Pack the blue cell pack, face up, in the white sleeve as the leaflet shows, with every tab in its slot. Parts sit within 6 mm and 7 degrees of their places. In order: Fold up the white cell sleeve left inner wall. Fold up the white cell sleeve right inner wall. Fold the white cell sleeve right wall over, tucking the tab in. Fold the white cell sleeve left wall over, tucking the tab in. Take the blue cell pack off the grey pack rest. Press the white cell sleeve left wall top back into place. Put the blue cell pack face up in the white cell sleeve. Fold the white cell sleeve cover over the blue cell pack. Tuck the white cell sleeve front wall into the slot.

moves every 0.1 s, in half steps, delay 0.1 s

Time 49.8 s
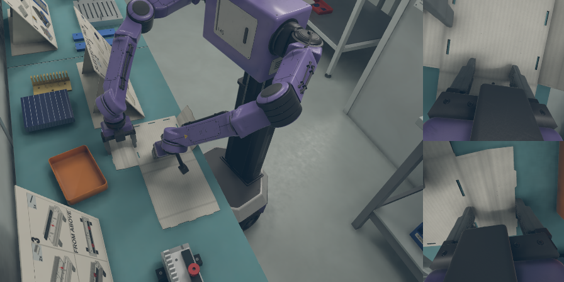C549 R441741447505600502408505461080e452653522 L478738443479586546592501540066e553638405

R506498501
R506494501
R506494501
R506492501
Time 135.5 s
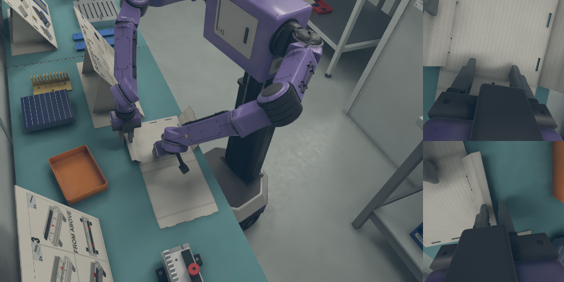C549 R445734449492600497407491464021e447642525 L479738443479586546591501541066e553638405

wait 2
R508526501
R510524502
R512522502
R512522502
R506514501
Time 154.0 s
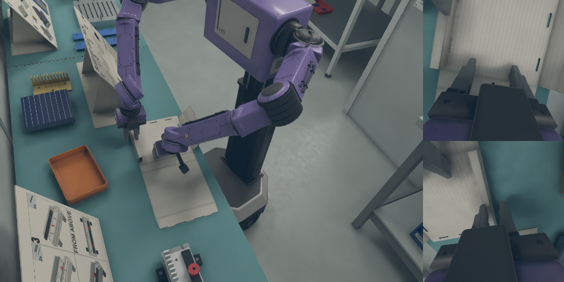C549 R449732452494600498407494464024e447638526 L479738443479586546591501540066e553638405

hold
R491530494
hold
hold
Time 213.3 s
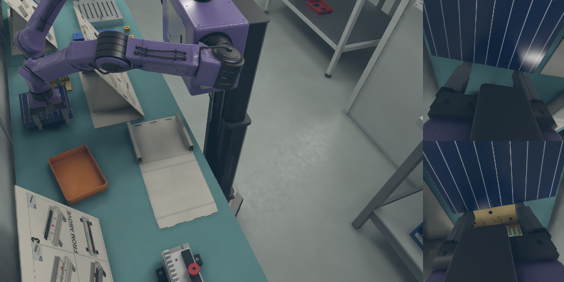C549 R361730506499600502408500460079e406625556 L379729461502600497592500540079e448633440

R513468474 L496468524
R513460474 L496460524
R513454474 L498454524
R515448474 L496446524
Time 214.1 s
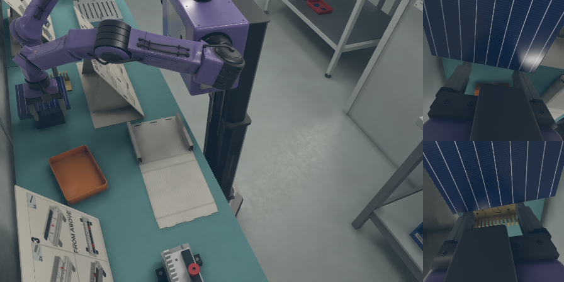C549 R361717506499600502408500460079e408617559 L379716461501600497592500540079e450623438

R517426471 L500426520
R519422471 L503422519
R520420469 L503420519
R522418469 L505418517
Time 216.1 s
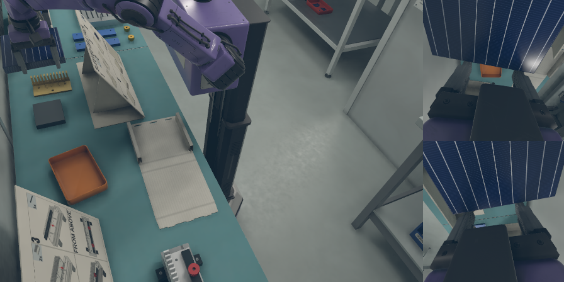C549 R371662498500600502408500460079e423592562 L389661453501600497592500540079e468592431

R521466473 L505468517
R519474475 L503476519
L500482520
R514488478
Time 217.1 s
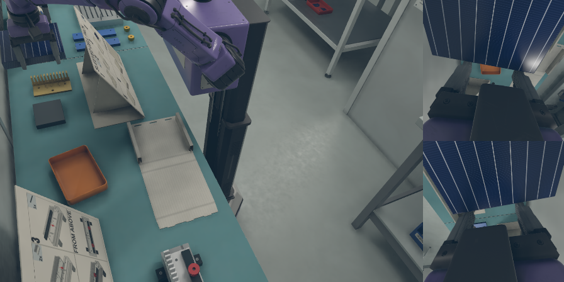C549 R372658497500600502408501460079e425590561 L391657452501600497592500540079e471590430

B497500502
B497500502
B496500502
B495500503
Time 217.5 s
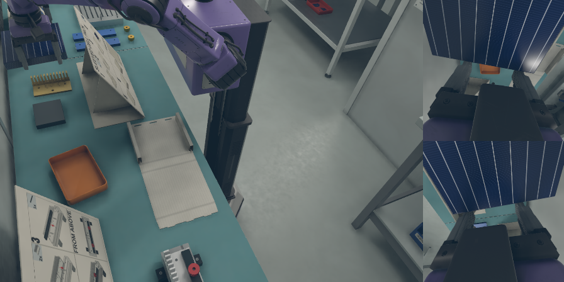C549 R374658497500600502408501460079e425590561 L392657452501600497592500540079e472590431

B494500503
B494500504
B494500504
B493500504
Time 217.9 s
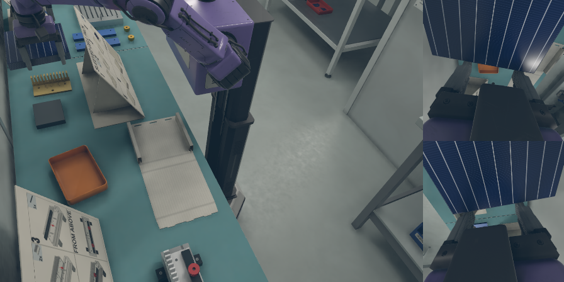C549 R376658497500600502409501459079e428590561 L395657452501600497591500541079e475590431

B492500504
B491500505
B491500505
B491500505
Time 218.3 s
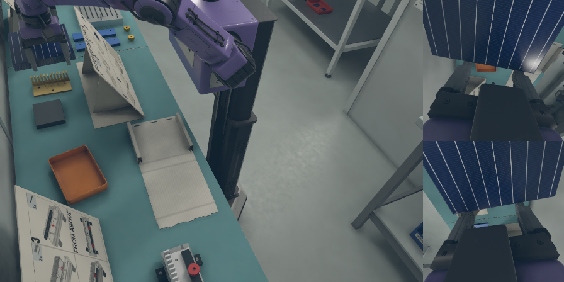C549 R379658496500600502409501458079e430590561 L399657452501600497591500542079e478590432

B490500505
B490500506
B490500506
B489500506
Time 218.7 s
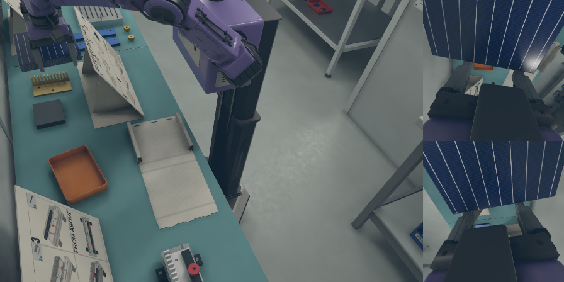C549 R383658496499600502410501457079e433590561 L404657452501600497590500543079e483590433

B489500506
B489500506
B489500506
B489500506
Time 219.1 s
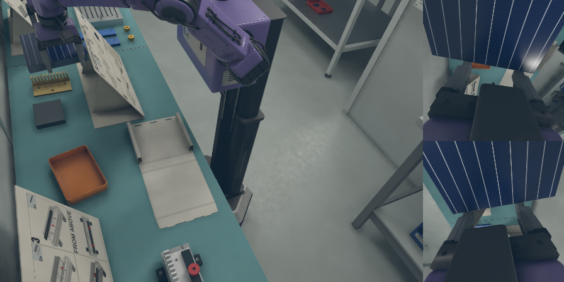C549 R388658495499600502411501455079e436590562 L409657451501600497589500545079e489590434

B489500506
B489500505
B489500506
B489500506
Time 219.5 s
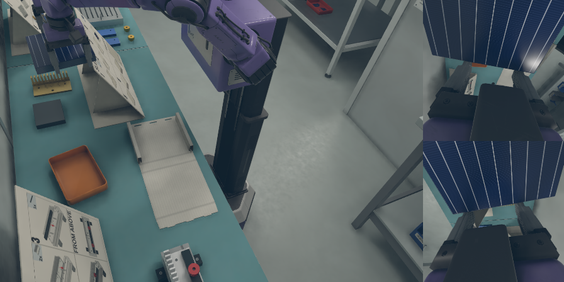C549 R393658495499600502412501453079e440590562 L415657451501600497588500547079e496590436

B489500506
B490500505
B490500505
B490500505
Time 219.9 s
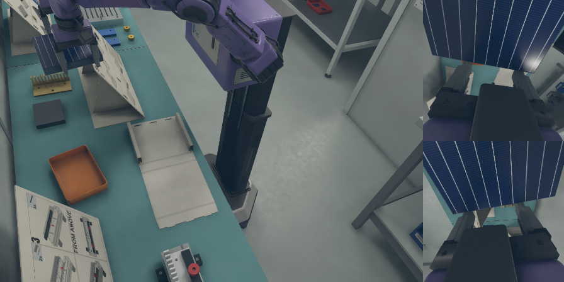C549 R397658494499600502412501452079e443590562 L419657451501600497588500548079e500590437

B490500505
B491500505
B492500504
B493500504
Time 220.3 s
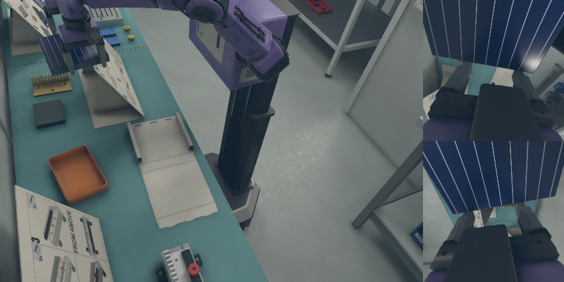C549 R402658494499600502413501451079e446590563 L425657451501600497587500549079e506590438

B493500504
B493500504
B494500503
B495500502
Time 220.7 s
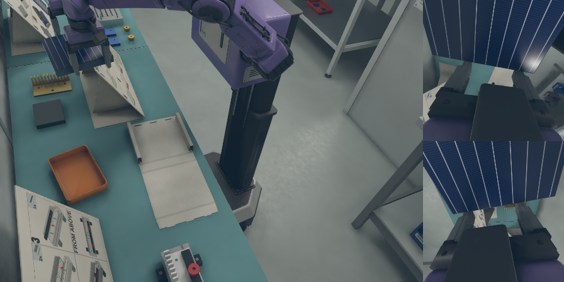C549 R404658494499600502414501450079e448590563 L428657451501600497586500550079e509590439

B495500502
B496500502
B497500502
B497500501
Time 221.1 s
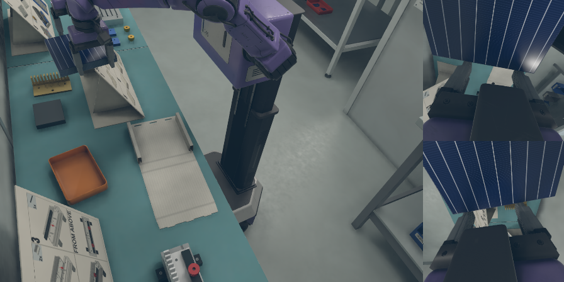C549 R406658494499600502414501449079e450590563 L430657452501600497586500551079e511590440

hold
hold
hold
B499500500
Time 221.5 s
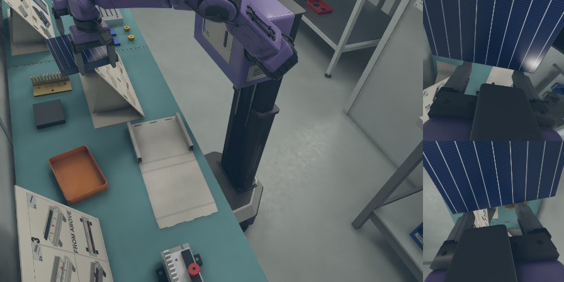C549 R406658494499600502414501449079e450590563 L430657452501600497586500551079e512590440

B498500501
B497500502
B496500502
B495500503
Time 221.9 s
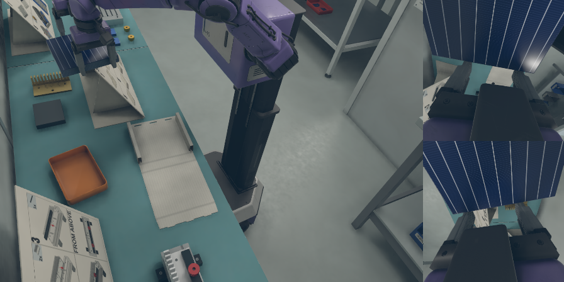C549 R407658494499600502414501449079e451590563 L431657452502600497586500551079e513590440

B494500504
B493500504
B492500504
B492500505
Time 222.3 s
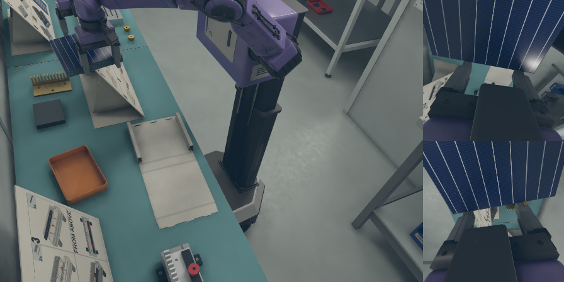C549 R410658494499600502415501448079e453590564 L434657452502600497585500552079e516590441

B491500505
B490500505
B490500505
B490500506
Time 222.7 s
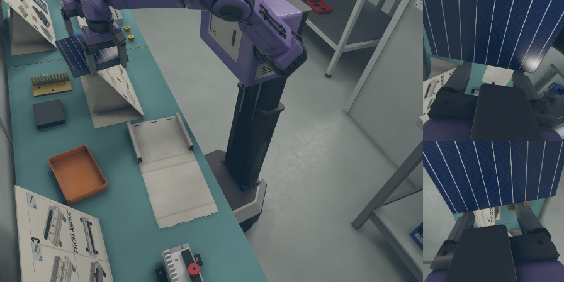C549 R414658494499600502415501447079e456590565 L439657452502600497585500553079e521590443

B489500506
B489500506
B489500506
B489500506
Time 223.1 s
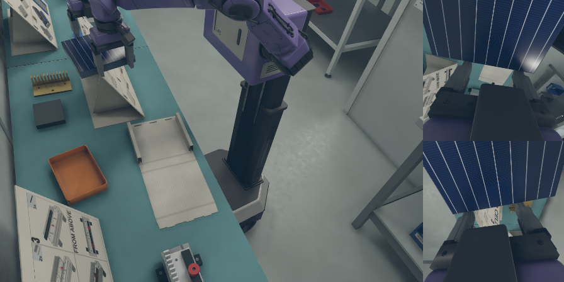C549 R418658494499600502416501445079e459590565 L444657452502600497584500555079e526590444

B489500506
B490500505
B490500505
B491500505
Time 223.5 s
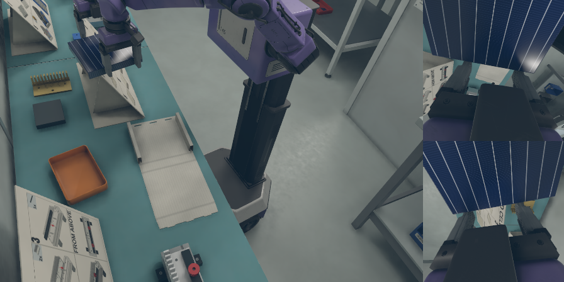C549 R423658494499600502417501444079e462590566 L449657453502600497583500556079e531590446

B491500505
B492500504
B492500504
B493500504
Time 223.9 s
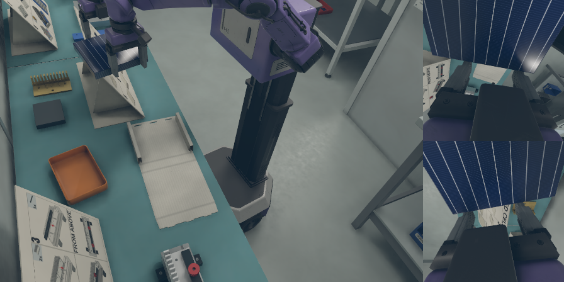C549 R427658494499600502418501443079e465590566 L454657453502600497582500557079e536590448

B494500503
B495500502
B496500502
hold
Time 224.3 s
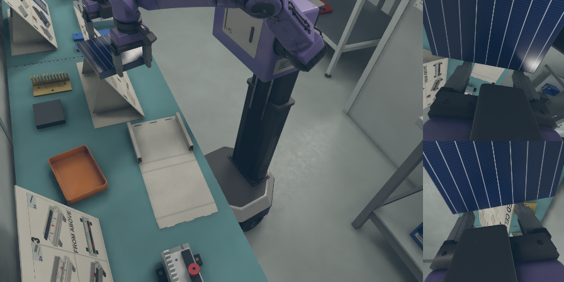C549 R429658494499600502418501442079e467590567 L456657454502600497582500558079e538590449

B498500501
hold
hold
hold
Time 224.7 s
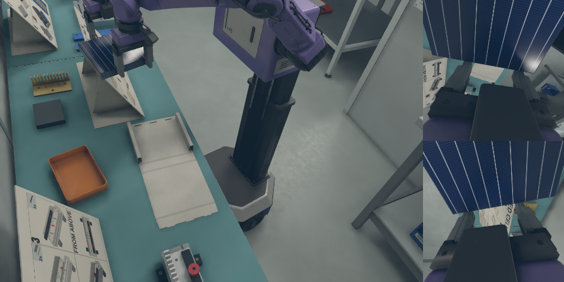C549 R430658494499600502419501442079e467590567 L457657454502600497581500558079e540590449

hold
hold
R520490481 L496492520
R526490480 L501492518
R534490478494502499500 L505492515505502505500
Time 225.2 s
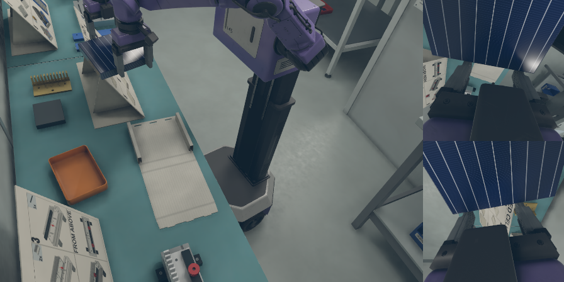C549 R430658494499600502419501442079e467590567 L457657454502600497581500558079e540590449

R541490477494504499500 L510490512505504505500
R547492476492506499500 L515490509505506505500
R549494474492506499500 L519492507505506505500
R551498475492506499500 L524496504505506505500
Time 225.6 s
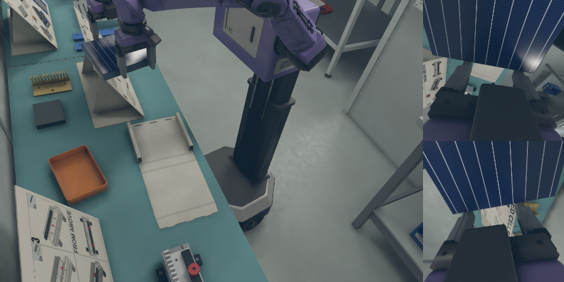C549 R434658493499600502417500444079e469589567 L460657452501600497583501556079e543588447

R555500475494508501500 L526502501505508505500
R557506476494508501500 L531506497506508503500
R561510476494510501500 L534512494504510503500
R561518478494510499500 L536518492504510503500
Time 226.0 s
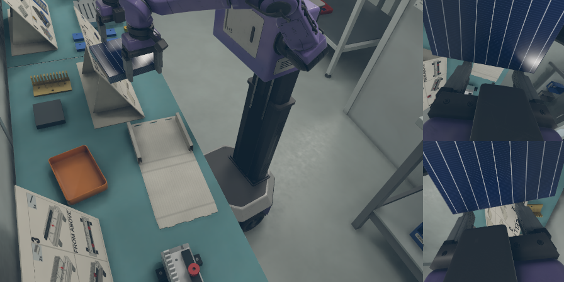C549 R440660491498600501415499447079e471587567 L464659450500600497585501553079e547587444

R561524478494510499500 L538524491503510505500
R558530480494510499500 L539530489503510505500
R558532482496510501500 L539532487501510504500
R556536482496510501500 L537536486501510504500
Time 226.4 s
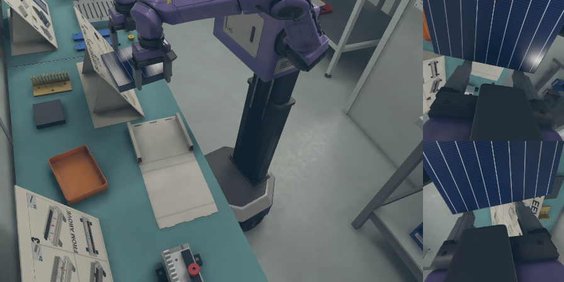C549 R449665489498600500412498452079e474585566 L471664446500600498588501548079e552586440

R556540484496510501500 L537540484502510502500
R553546485496510499500 L537546486502508502500
R553550487496510499500 L537550486502508502500
R547552488498510498500 L537554484500506502500
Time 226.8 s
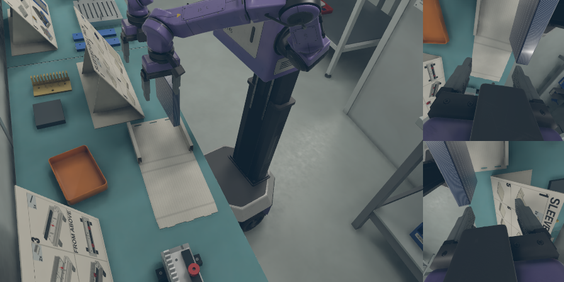C549 R457672486496600499410496457079e476583562 L477671443498600498591502542079e557586435

R541558487498508500500 L531558487500506500500
R537562484498508500500 L522560490500506500500
R534564480498506500500 L515562497500506500500
R528562479 L513562504
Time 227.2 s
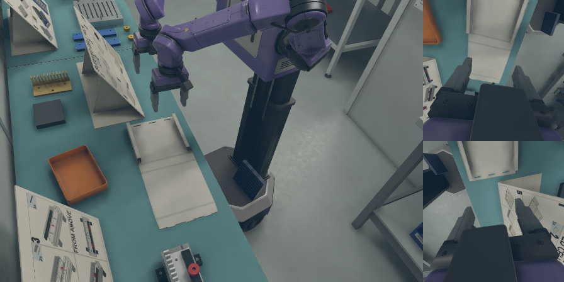C549 R465682484496600498408496462079e478584557 L483681441497600498592503539079e558587432

R526560480500504500500 L508562510500504500500
R520560481 L502562513
R513562484 L498562514
R509562483 L495562515
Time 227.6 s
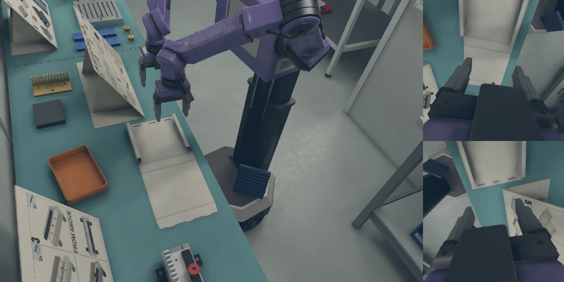C549 R470693481496600499407496464079e479587548 L484692442497600498593503537079e555590431

R507562485 L495562517
R507560485 L495560517
R507558485 L495558517
R507558483 L493556515
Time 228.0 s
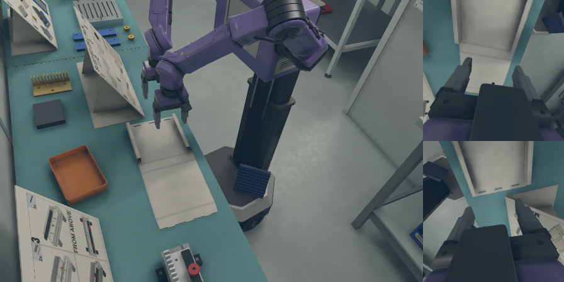C549 R471703478497600499407496464079e478592541 L483703445498600498593503536079e548594432

R507556483 L493554515
R507554483 L493552515
R505550485 L495550517
R507546485 L495548517
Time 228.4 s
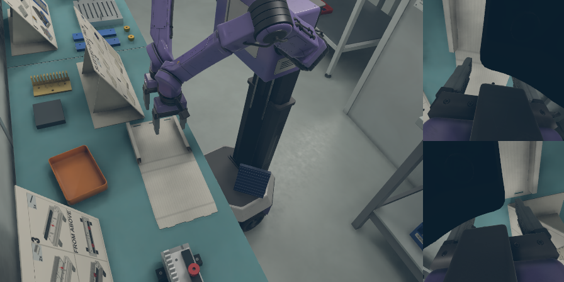C549 R472713475497600499407496464079e478598534 L482712448498600498593503536079e541598434

R507542485 L493542517
R507538485 L493540517
R507536485 L493534517
R507532483 L495530517
